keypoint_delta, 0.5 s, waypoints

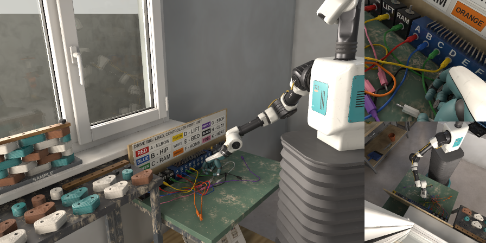R 121 756 1409, -13 96 -24, -89 0 45, 11, tips 17 28 106, 17 66 108, 6 43 74, -10 40 66, -21 39 59. Base. Camera 783, -1 30 95, 100 4 0

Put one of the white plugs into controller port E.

R481517462505500498497500502t500499500i500499500m500500500r500500499l500500500 B499499501
